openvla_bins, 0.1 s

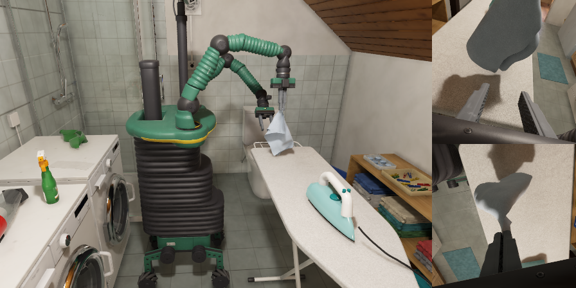R 326 -178 1370, 0 99 17, 99 -2 10, 2. L 301 -91 1616, 6 85 -53, -100 1 -9, 49. Base. Camera 1524, 0 -92 -38

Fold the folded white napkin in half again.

129 127 128 128 128 128 3 128 128 128 128 128 128 114 128 128 128
